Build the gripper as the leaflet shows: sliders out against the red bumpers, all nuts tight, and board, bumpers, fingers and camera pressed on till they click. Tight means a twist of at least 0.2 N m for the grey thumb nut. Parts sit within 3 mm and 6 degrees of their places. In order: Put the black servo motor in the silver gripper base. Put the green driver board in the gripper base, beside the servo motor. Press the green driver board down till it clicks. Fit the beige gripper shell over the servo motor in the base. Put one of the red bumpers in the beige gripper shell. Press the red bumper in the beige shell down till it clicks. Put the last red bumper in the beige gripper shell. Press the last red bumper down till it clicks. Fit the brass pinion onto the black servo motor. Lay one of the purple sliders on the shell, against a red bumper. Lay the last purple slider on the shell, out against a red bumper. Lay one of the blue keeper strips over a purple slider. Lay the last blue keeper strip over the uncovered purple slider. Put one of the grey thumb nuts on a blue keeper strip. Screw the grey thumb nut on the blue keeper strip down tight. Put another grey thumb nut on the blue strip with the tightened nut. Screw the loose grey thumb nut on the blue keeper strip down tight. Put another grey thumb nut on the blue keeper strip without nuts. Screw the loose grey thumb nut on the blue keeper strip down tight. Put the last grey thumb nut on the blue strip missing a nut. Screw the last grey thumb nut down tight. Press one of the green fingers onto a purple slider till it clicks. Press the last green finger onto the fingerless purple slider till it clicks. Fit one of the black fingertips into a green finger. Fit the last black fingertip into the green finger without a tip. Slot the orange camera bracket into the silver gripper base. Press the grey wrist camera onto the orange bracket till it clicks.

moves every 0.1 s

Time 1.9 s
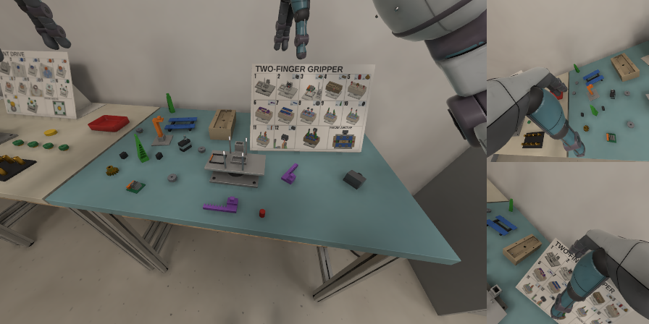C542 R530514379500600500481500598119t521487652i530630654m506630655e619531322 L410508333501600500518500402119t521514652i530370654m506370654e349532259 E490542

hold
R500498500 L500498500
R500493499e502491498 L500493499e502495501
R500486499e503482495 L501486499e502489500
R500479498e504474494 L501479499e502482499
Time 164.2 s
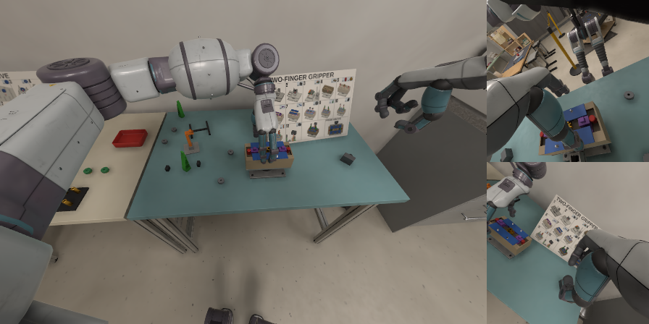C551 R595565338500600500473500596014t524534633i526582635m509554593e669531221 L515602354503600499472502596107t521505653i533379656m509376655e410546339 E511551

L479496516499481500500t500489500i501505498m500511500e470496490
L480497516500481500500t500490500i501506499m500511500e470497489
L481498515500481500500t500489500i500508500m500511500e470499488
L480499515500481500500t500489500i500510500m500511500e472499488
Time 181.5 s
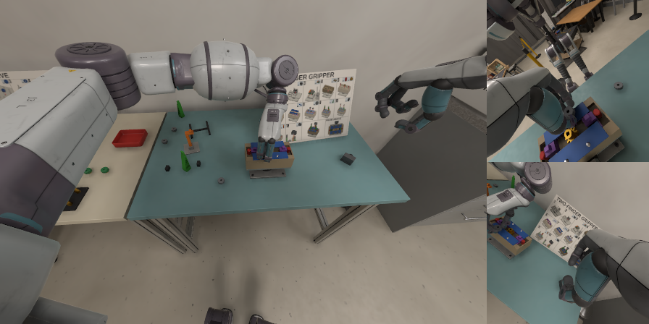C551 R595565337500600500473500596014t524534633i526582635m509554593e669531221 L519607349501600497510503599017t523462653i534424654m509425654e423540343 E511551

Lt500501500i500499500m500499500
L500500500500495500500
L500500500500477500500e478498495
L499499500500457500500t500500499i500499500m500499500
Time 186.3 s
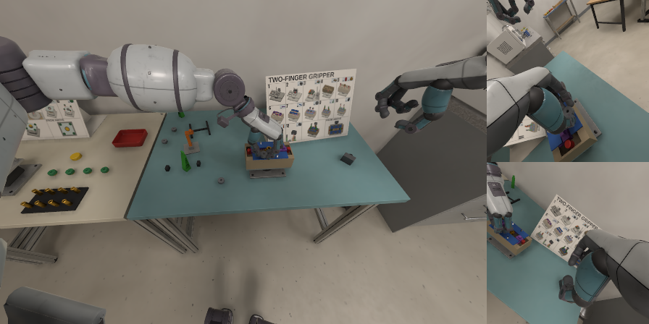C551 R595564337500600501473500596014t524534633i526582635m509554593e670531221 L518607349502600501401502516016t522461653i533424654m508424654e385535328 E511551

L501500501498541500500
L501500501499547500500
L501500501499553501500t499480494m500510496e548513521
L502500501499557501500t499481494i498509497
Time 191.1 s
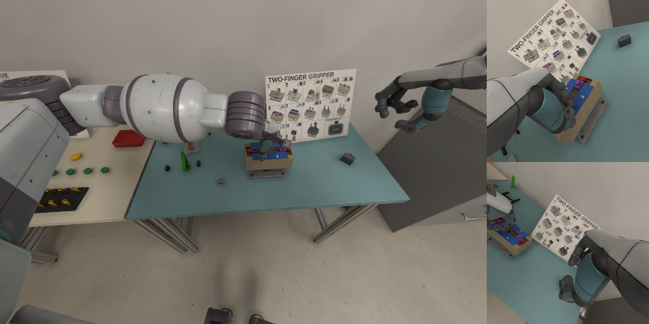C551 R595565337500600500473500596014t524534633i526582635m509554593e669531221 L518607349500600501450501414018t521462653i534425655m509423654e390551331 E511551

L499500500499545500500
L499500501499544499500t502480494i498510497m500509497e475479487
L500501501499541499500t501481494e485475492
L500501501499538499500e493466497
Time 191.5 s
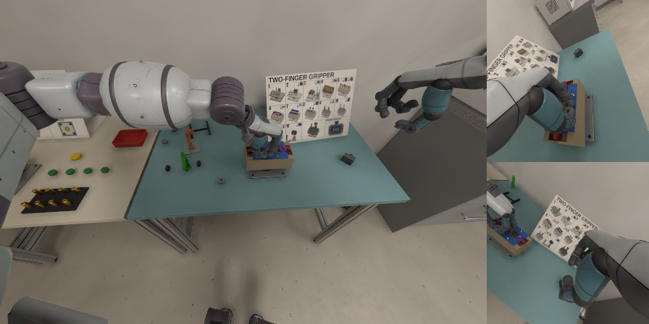C551 R595565337500600500473500596014t524534633i526582635m509554593e670531221 L518607349500600501410501457017t522461653i534425655m509423654e381543326 E511551

L500501501498535499500e501470501
L500501501498533499500t501482495
L500501501498533499500i499509497
L500501501499535499500m499508497
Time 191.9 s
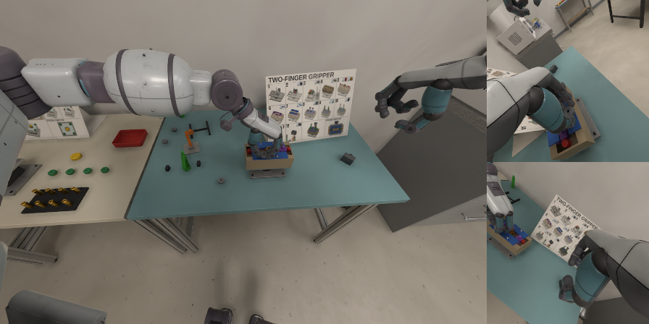C551 R595565337500600500473500596014t524534633i526582635m509554593e669531221 L518607349502600500400502502017t522461653i534425655m509423654e382536327 E511551

L501501501499537500500t501483495e519515511
L501501500499538500500
L501501500499543501500t500484495i498508497m500507497
L501501500499549501500t500485495e543514520
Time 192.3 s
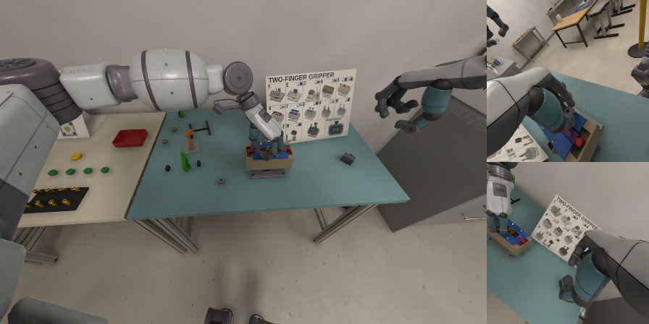C551 R595565337501600500473500596014t524534633i526582635m509554593e670531221 L518607349502600500417502555017t521461653i534425654m508424654e390543331 E511551

L501501501499555501500
L502501500499558501500t501484495e560504523
L502501500499560502500t501482495i498510497m500508497
L502501500500559502500t501481494i498510497m500509497e563496518
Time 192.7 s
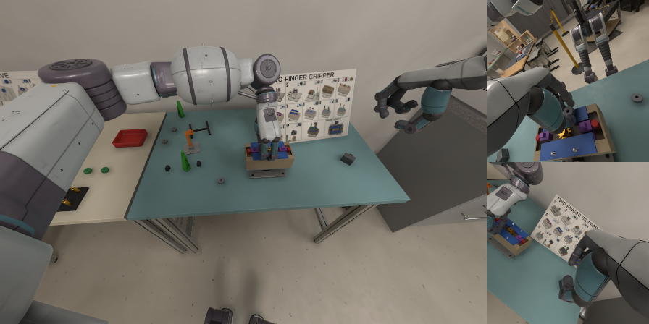C551 R595565337501600500473500596014t524534633i526582635m509554593e669531221 L519607349502600498482503598017t521461653i534425654m509424654e411546340 E511551

L501501499500543502500t501480494
L501501499500521502500
Lt500481494m500508497
hold
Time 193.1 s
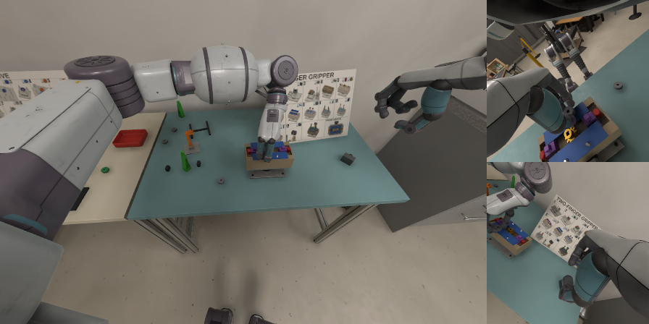C551 R595565338500600500473500596014t524534633i526582635m509554593e670531221 L519607349501600497510503599017t522461653i534425654m509424654e423545343 E511551

hold
Lt500488497i499506498m500505498
L500501500500499501500t500497500i500501500m500501500
Lt500501500i500499500m500499500
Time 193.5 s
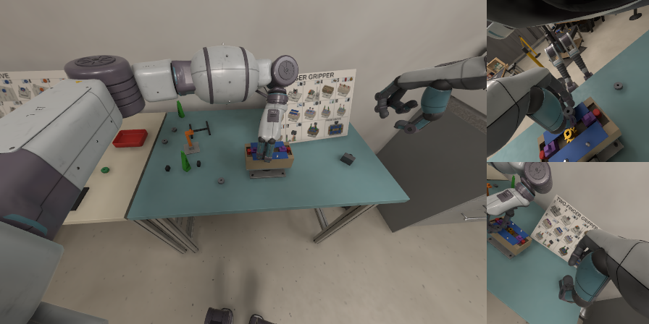C551 R595565338500600500473500596014t524534633i526582635m509554593e669531221 L519607349500600497509503600018t522463653i534424655m509424654e423545343 E511551

L500501500500495501500
L500501499500477500500t500500499i500499500m500499500e479500496
L499500499500457500500t500500499i500499500m500499500
L498498500500445500500t500502500i500497500m500497500e444500484
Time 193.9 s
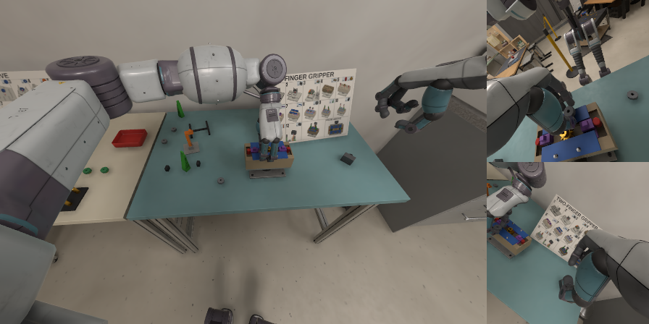C551 R595565337500600500473500596014t524534633i526582635m509554593e669531221 L519607349500600498471502596022t521464653i535423655m509422654e415545341 E511551

L498498500500442499500
L499497500501442499500t501502500e441493478
L499499498501444498500t500501500i500498500m500498500
L500498499501451498500t500499500i499498500e455484479
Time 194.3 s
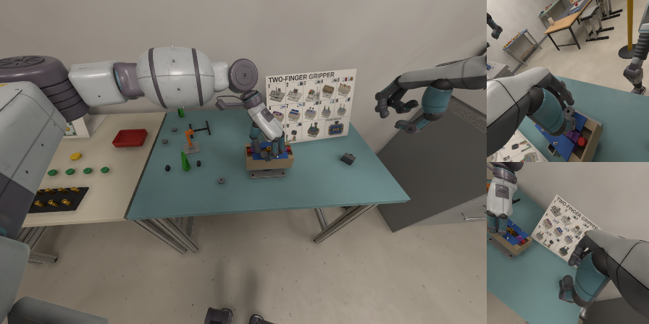C551 R595565337500600500473500596014t524534633i526582635m509554593e670531221 L519607349500600499412501547027t522466653i534419655m509419654e394543333 E511551

L500499499500458498500t500499500
L500499500500463498500
L499501499501465498500e479482488
L499500499501466499500
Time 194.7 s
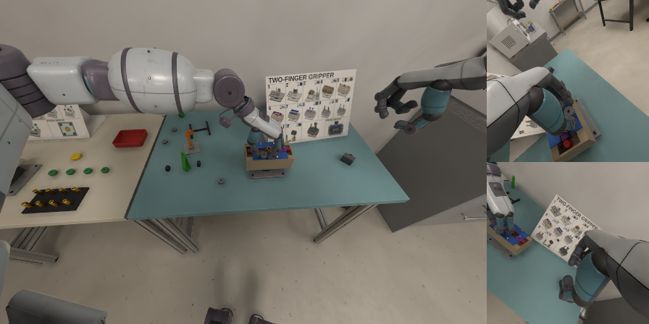C551 R595565338500600500473500596014t524534633i526582635m509554593e670531221 L518607349501600499400501497027t522465653i534418655m509419654e384536327 E511551

L500499498501467499500e491494494
L501500498501468499500e492516495
L501500499501466500500e496537497
L501500500501462500500e502550499
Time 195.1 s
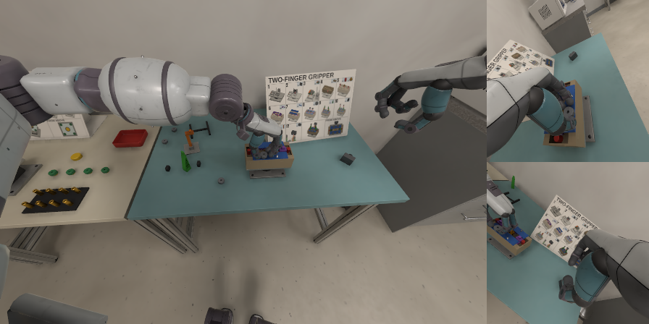C551 R595565338500600501473500596014t524534633i526582635m509554593e670531221 L518607349501600499412500453027t522465653i534418655m509419654e381540326 E511551

L501501500502459500500e510549503
L501500500502455500500
L502499500502452500500
L502500500502461501500
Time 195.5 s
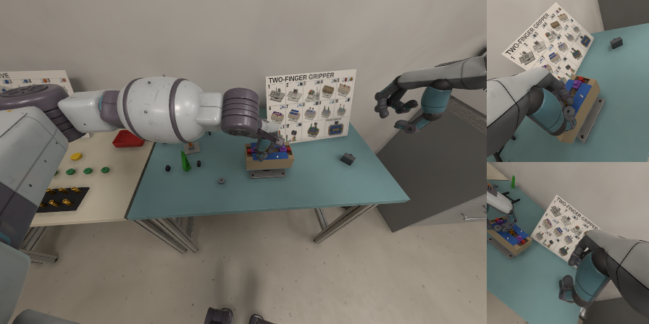C551 R595565338500600500473500596014t524534633i526582635m509554593e670531221 L518607349502600499456500410027t522465653i534418655m509419654e388555329 E511551

L501501500502479501500e522504511
hold
L499499500
hold
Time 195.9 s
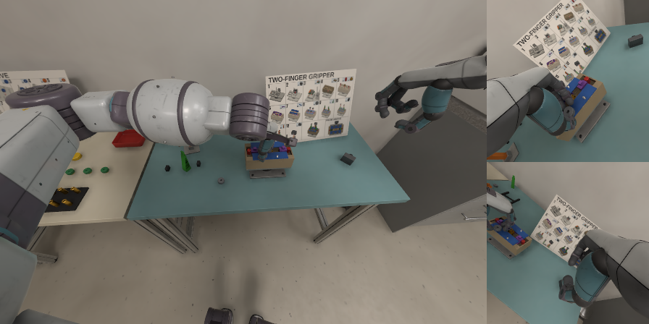C551 R595565337500600500473500596014t524534633i526582635m509554593e670531221 L519607349501600501466501406027t522465653i534418655m509419654e393555331 E511551

hold
hold
L501501500
hold
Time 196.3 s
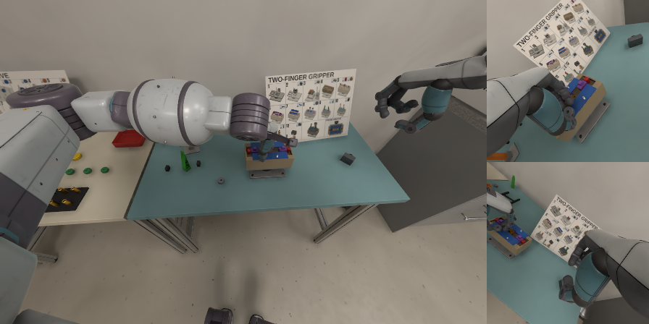C551 R595565337500600500473500596014t524534633i526582635m509554593e669531221 L519607348501600501466501406027t522465653i534418655m509419654e393555331 E511551

hold
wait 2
Lt500499500i500502500m500501500
Lt500496500i500505500m500504500
L500500500500501500500i500505500
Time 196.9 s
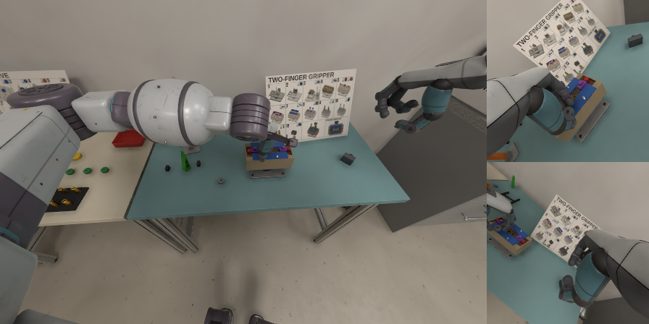C551 R595565337500600500473500596014t524534633i526582635m509554593e669531221 L519607348501600501466501406022t522464653i534421655m509421654e393555331 E511551

L500500500500505500500i500505500m500504500
L500500500500520500500t499500500i500501500m501500500
L500501500500537500500t500491497i499504498m500504498e469489485
L499501500499545500500t501481494i499508497m499508496
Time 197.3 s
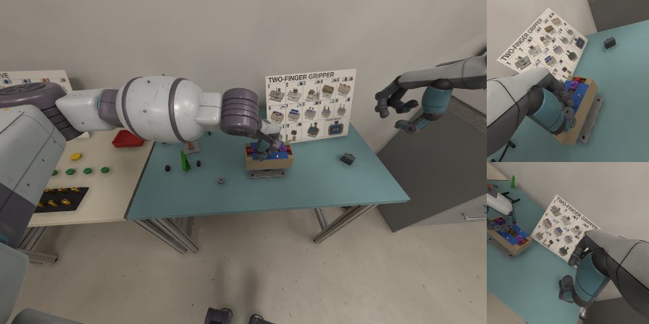C551 R595565337500600500473500596014t524534633i526582635m509554593e669531221 L519607348500600501436501423019t522462653i533424654m509422654e387554328 E511551

L498500500499545499500t502475491i498511496m499512495e475479487
L499500501499543499500e483466493
L500500502499540498500i498511496e493456498
L500500502498536499500t501478493e501466502
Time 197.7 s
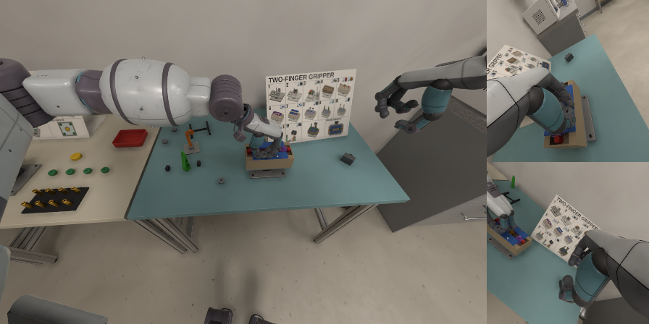C551 R595565338500600500473500596014t524534633i526582635m509554593e670531221 L518608349501600501404501471016t523460652i533425654m509423654e381541326 E511551

L500500502498533499500
L500500502499533499500e510499506
L501500502499534499500
L501500502499535500500e519509511
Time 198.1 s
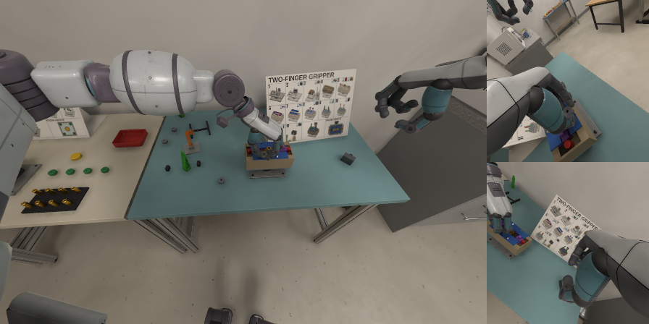C551 R595565337500600500473500596014t524534633i526582635m509554593e670531221 L518607349502600500401502517016t523460652i533426654m509423654e384538327 E511551

L502500502499535500500t501478493i498510497
L502500502499541500500
L502501501499549500500e543515520
L503501501499555501500t499479493i499509497m499510496
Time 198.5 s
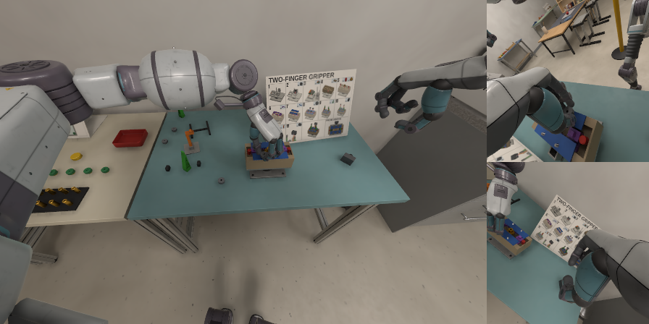C551 R595565338501600500473500596014t524534633i526582635m509554593e670531221 L518607349503600499428503570016t523460653i533425654m509423654e395545333 E511551

L503501501499558501500e560504523
L503501500499559502500
L504501500500559502500t499481493m500509496e563496518
L504500499500544502500e547495512
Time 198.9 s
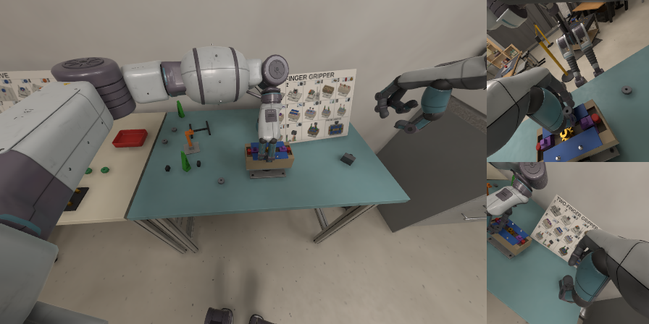C551 R595565337501600500473500596014t524534633i526582635m509554593e670531221 L519608349502600497500503600016t523460652i534425654m508423653e417546341 E511551

L503500499500522502500
Lt499480493
Lt499479493m500509496
hold
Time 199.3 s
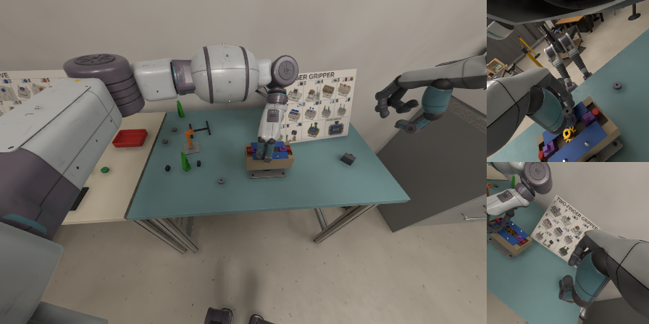C551 R595565337500600500473500596014t524534633i526582635m509554593e670531221 L519607349501600497510503599016t523460652i534425654m508423653e423545343 E511551

Lt499486496i498506498m500506498
L502500499500499500500t500497499i500501499m500502499
Lt500501500i500499500m500499500
L502501499500499500500
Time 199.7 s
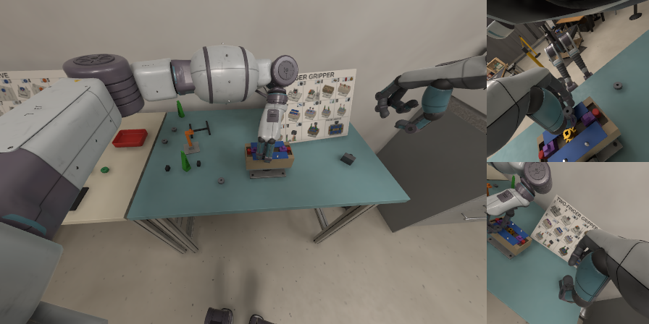C551 R595565337500600500473500596014t524534633i526582635m509554593e670531221 L519607349501600497510502600019t524462652i535424654m509422654e423545343 E511551

L502500499500492500500t500501500i500499500m500499500
L501500499500473500500m500499500e475502494
L500499499500454500500t499501500i500499500m500498500
L499498499500443500500m500499500e444500484
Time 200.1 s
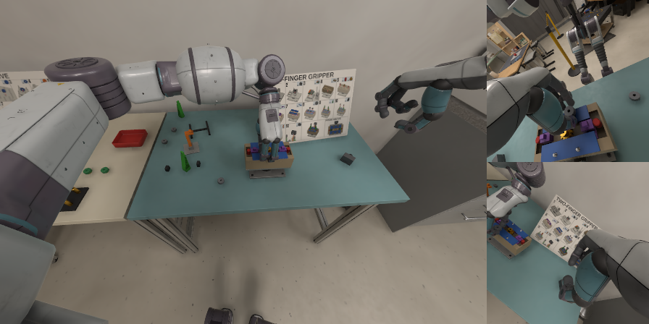C551 R595565338500600500473500596014t524534633i526582635m509554593e669531221 L519608349500600498467502594023t523464653i535422654m509420654e414546340 E511551

L498498499500441499500i499499500e440497480
L498498499500443498500t501499499e441492477
L499498499500446498500
L500499499500453498500e458486480
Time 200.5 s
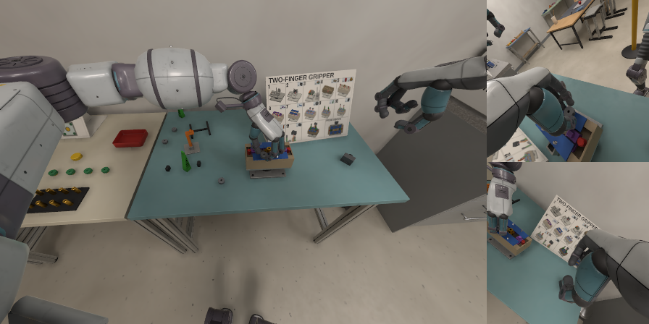C551 R595565338500600501473500596014t524534633i526582635m509554593e670531221 L519607350500600498410501544023t523464652i534421654m509420654e393543333 E511551

L500499499500460498500i500501500
L500499499501464498500t500499500
L500500499501465499500e481481489
L500500499501467499500
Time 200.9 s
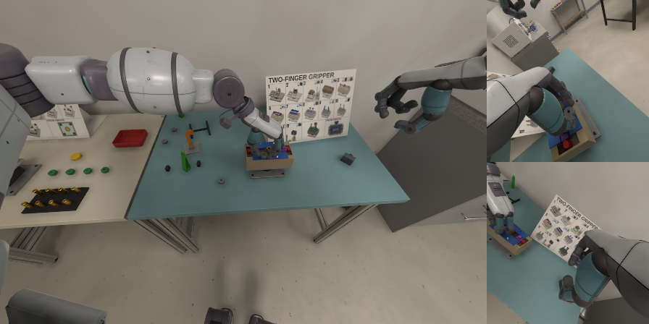C551 R595565338500600500473500596014t524534633i526582635m509554593e670531221 L519607349501600499400501495023t523464652i534422654m509420654e384536327 E511551

L500499499501468499500e491496494
L500500498501468499500t501499500e491518495
L501501498501465499500e495538497
L501501499501462500500e504550500
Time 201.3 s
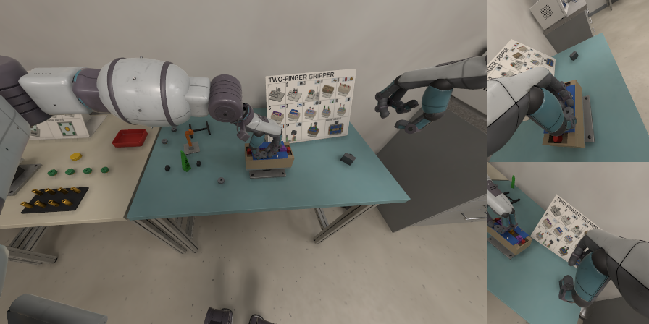C551 R595565337500600500473500596014t524534633i526582635m509554593e670531221 L518607348502600499413501451022t524463652i534422654m509420654e380540325 E511551

L501500501501460500500e512547503
L501500501501457500500
L501501500502453500500
L502500500502461501500
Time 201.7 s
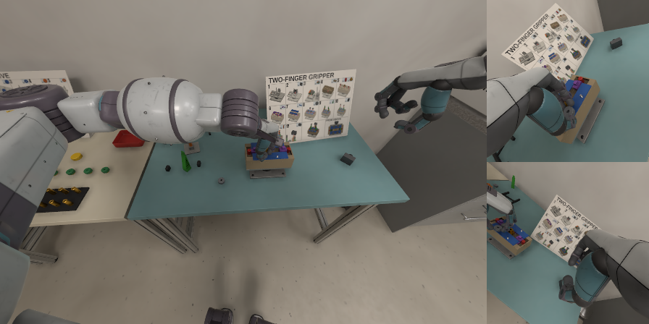C551 R595565338500600500473500596014t524534633i526582635m509554593e670531221 L519608349502600500456501410022t524463652i534422654m509420654e388555328 E511551

L501500500502478501500e523503512
hold
L499500500t500499500
Lt499499500
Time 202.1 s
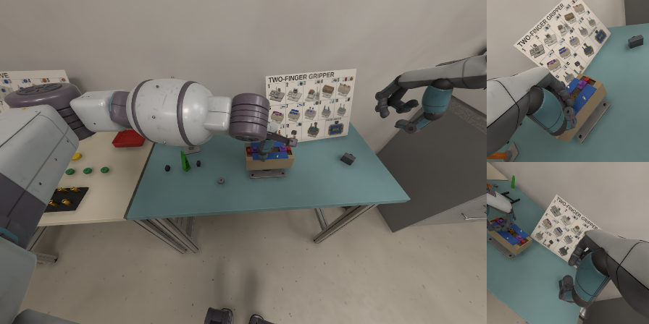C551 R595564337500600500473500596014t524534633i526582635m509554593e670531221 L519607348501600501466502406022t524464652i534422654m509420654e393555331 E511551

hold
hold
Lt498503501i500502501m500502501
L500500500500501500500i500504501m500503501
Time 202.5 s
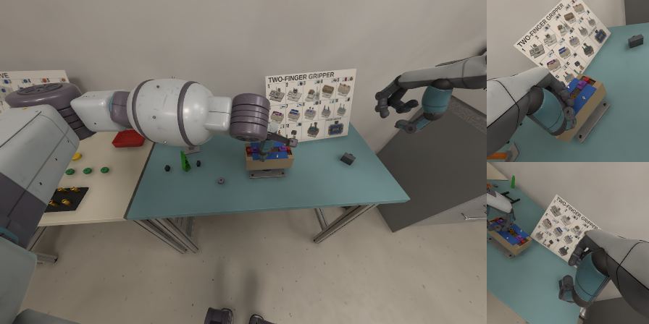C551 R595565337500600500473500596014t524534633i526582635m509554593e669531221 L519607349501600501466502406022t522465653i534423655m509421654e393555331 E511551

Li500504500m500504501
L500501500500504500500t499500500i500502499m501502500
L500501500499520500500t500490498i499505498m500504498
L499501500499538500500t502480495i498510497m500508496
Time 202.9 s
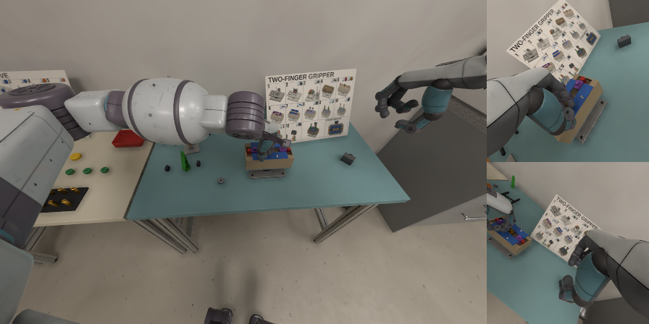C551 R595565337500600500473500596014t524534633i526582635m509554593e669531221 L519607349500600501450501414018t522464653i534426654m509424654e390555330 E511551

L498500500500545500500t503474492i497513496m499511495e465488482
L498500500500544499500t502477493e474480487
L499500501499542499500i498513496m499511496e484464494
L499500501498539499500t500480494e493456499
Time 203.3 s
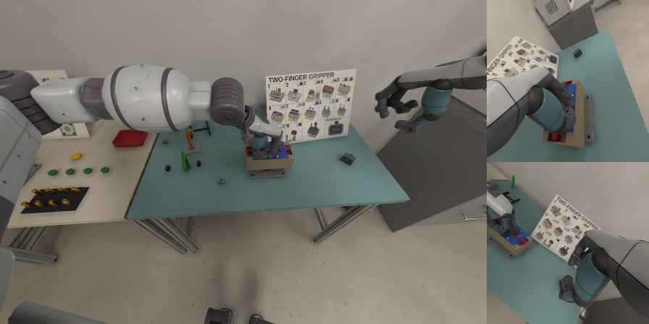C551 R595565337500600500473500596014t524534633i526582635m509554593e670531221 L519607349501600501409501458015t523461653i534426655m508424654e381546325 E511551

L499500502499535499500t500481494m500510496e499464501
L499500502499533499500t500482494i498511496m500509496
L499500502499533499500t499484495i498509497m500507497e508498505
L500501502499534499500t499485496e513504508
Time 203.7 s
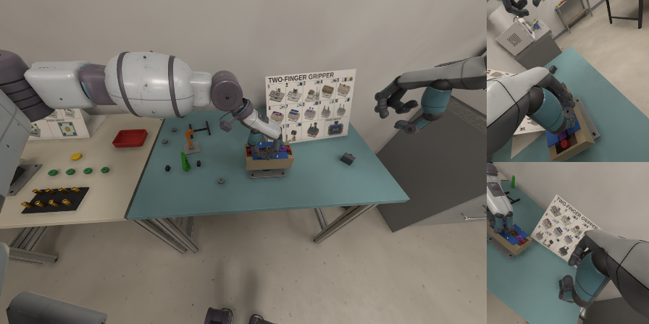C551 R595565338500600500473500596014t524534633i526582635m509554593e670531221 L518607349503600500400503503015t523461653i535427655m508424654e382538327 E511551

L501500502499535500500t499486496i498508497
L501500502499536500500t499487496
L501501502499541500500m500507497e531516516
L501501502499548500500
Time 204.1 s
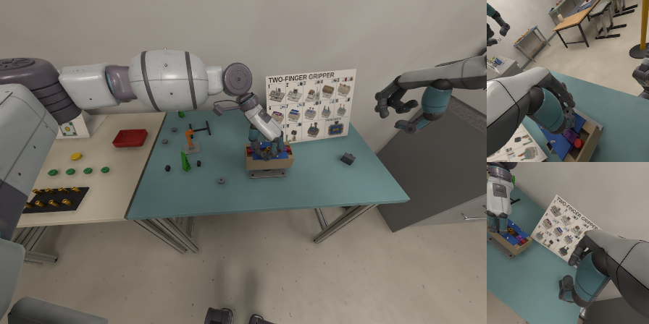C551 R595565337501600500473500596014t524534633i526582635m509554593e670531221 L518607349503600499416503554016t522462653i535427654m508424654e390543331 E511551

L502501502500554501500e553510523
L502501502500558501500
L503500501500559501500t498485496i498509497e563500521
L503501501500560502500
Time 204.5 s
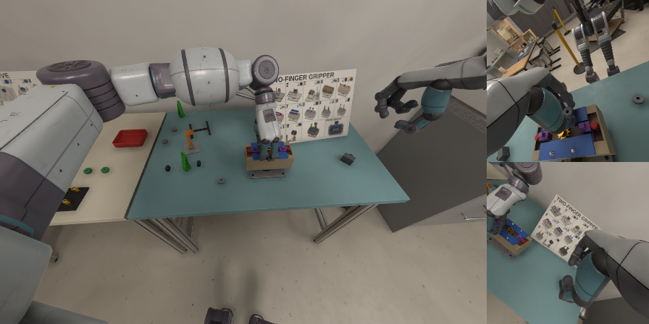C551 R595565338501600500473500596014t524534633i526582635m509554593e670531221 L518608349503600497479503598016t522462653i535427654m508424654e411547339 E511551

L503500501500546502500e550494513
L503501500500523502500
hold
hold
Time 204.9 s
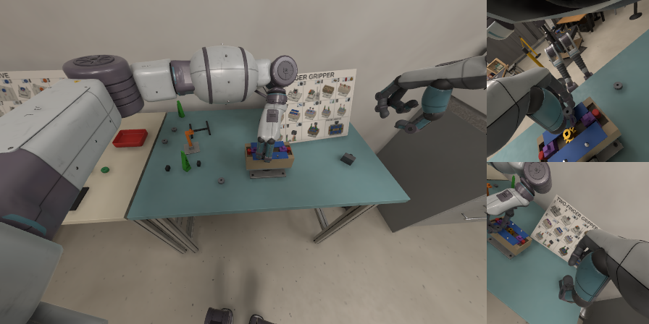C551 R595565337500600500473500596014t524534633i526582635m509554593e670531221 L519608349501600497510503599016t522462653i535427654m508424654e422545342 E511551

hold
Lt499490497i498506498m500505498
Lt500497499i499502499m500501499
L502500500500499500500t500501500i500499500m500499500
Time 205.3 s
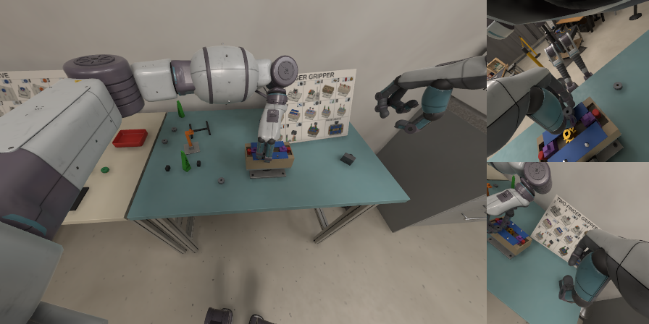C551 R595565337500600500473500596014t524534633i526582635m509554593e670531221 L519608349501600497510503599017t522462653i535426654m508424654e423545343 E511551

L502500500500495500500
L502500500500477500500t500501500i500499500m500499500e479501495
L501500499500457500500m500499500
L500498500500444500500t499503500i500498500m500497500e446500485
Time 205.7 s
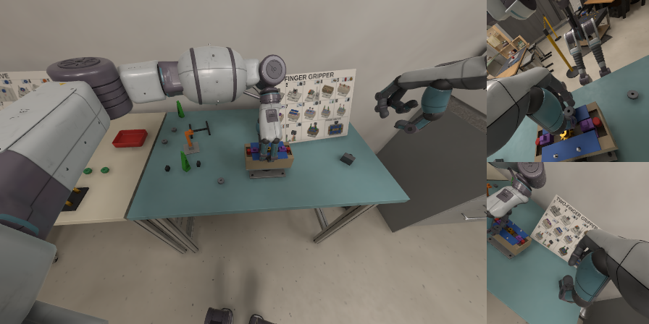C551 R595565338500600500473500596014t524534633i526582635m509554593e669531221 L519608349500600498470502596021t522465653i535424655m508422654e415546341 E511551

L499498500500441499500i499498499
L499497500501443499500t500503500e441492478
L499498499500445498500t500501500
L500498499500452498500t500499500i500498500e455485479
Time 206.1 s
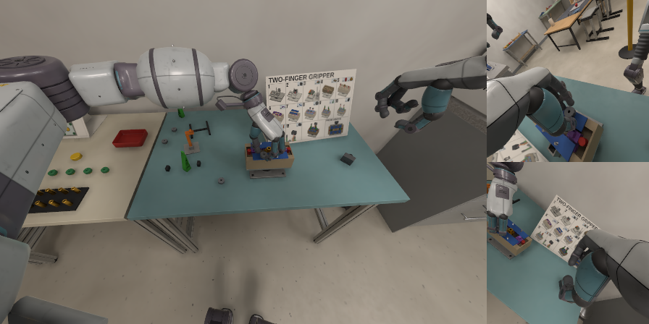C551 R595565338500600501473500596014t524534633i526582635m509554593e670531221 L519607350501600498412501547026t522467653i534422654m508420654e394543333 E511551

L499500499500459498500i500497500m500499500
L500499500501464498500
L500501499501465499500e481481489
L500500499501466499500
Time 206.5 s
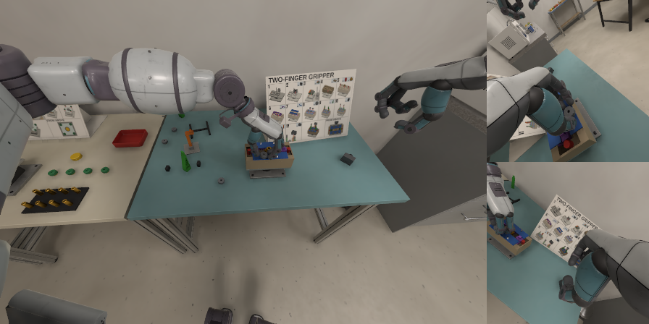C551 R595565338500600500473500596014t524534633i526582635m509554593e670531221 L519607349501600499400501498027t522466653i534419654m508419654e384536328 E511551

L500499499501468499500m501499500
L500500499501468499500e494500496
L500500499501467500500
L500500499501465500500
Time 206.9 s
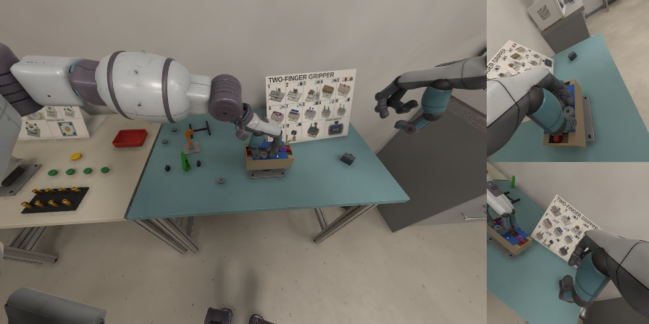C551 R595565337500600500473500596014t524534633i526582635m509554593e670531221 L518607349501600499411501454027t522466653i534419654m509418654e381534326 E511551

L501499500501464500500
L502500500501462500500
L502500500502458500500e529508516
L502500500502454501500
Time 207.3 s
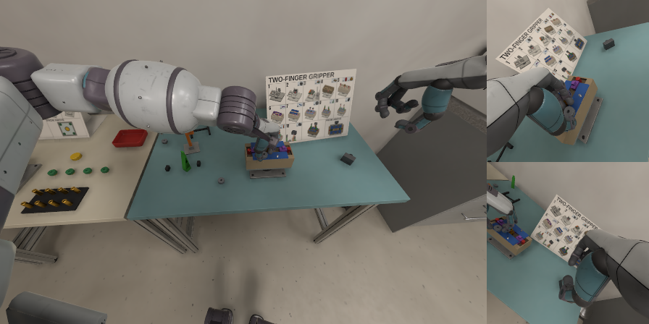C551 R595564337500600500473500596014t524534633i526582635m509554593e670531221 L519607349502600500448501414027t522466653i534419654m509418654e387538329 E511551

L502501499501448501500e552507525
L502501500501446502500
L501500500502462502500
L501501500502483502500
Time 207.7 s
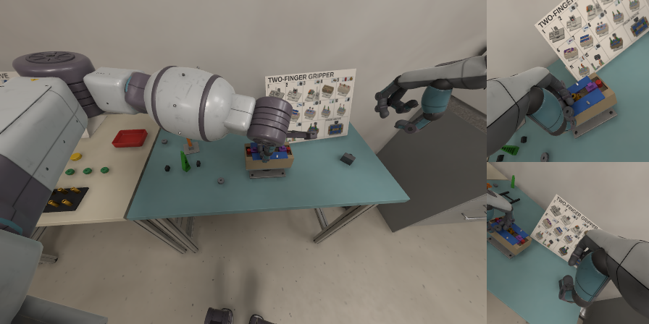C551 R595565337500600500473500596014t524534633i526582635m509554593e669531221 L518608348501600500506500400027t522466653i534419654m509418654e405542338 E511551

hold
hold
hold
L501499500500500501500
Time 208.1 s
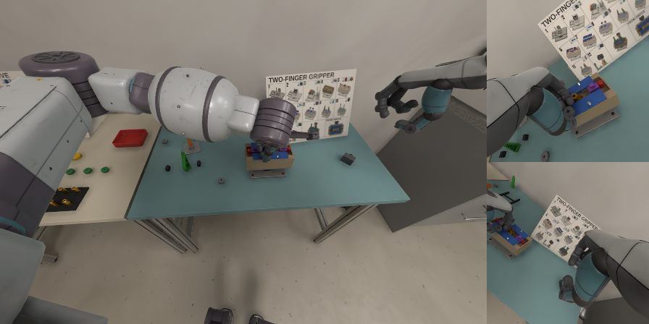C551 R595565337500600500473500596014t524534633i526582635m509554593e670531221 L519608349500600501507501400027t522466653i534419654m509418654e407542339 E511551

L501500500t500499500
Lt500496500i499503500m500504500
L499500500500501500500
Lt499496500
